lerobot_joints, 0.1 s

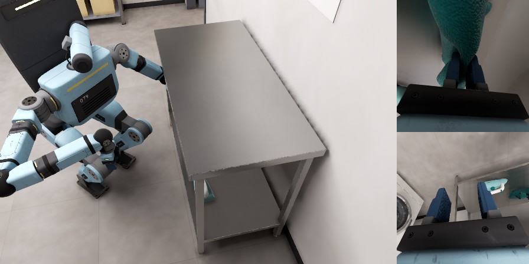R joints 91 54 -86 121 -87 94 -151, 487 -257 790, 0 0 -100, -60 80 0, 48. L joints 19 42 -45 83 8 -63 -7, 583 461 352, 43 38 -82, 62 53 58, 14. Torso joints 13. Camera 1281 -736 1887, -37 57 -73, 84 54 -1
{"right_j1.pos": 91.2, "right_j2.pos": 54.4, "right_j3.pos": -86.1, "right_j4.pos": 120.8, "right_j5.pos": -86.6, "right_j6.pos": 93.8, "right_j7.pos": -150.5, "right_grip.pos": 51, "left_j1.pos": 19.1, "left_j2.pos": 42.2, "left_j3.pos": -45.4, "left_j4.pos": 82.8, "left_j5.pos": 8.4, "left_j6.pos": -63.3, "left_j7.pos": -7.5, "left_grip.pos": 15, "t1.pos": 12.8}

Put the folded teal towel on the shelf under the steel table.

{"right_j1.pos": 91.2, "right_j2.pos": 54.4, "right_j3.pos": -86.1, "right_j4.pos": 120.8, "right_j5.pos": -86.6, "right_j6.pos": 93.8, "right_j7.pos": -150.5, "right_grip.pos": 51, "left_j1.pos": 17.8, "left_j2.pos": 41.4, "left_j3.pos": -45.7, "left_j4.pos": 83.1, "left_j5.pos": 11.9, "left_j6.pos": -63.9, "left_j7.pos": -8.5, "left_grip.pos": 10, "t1.pos": 12.9}
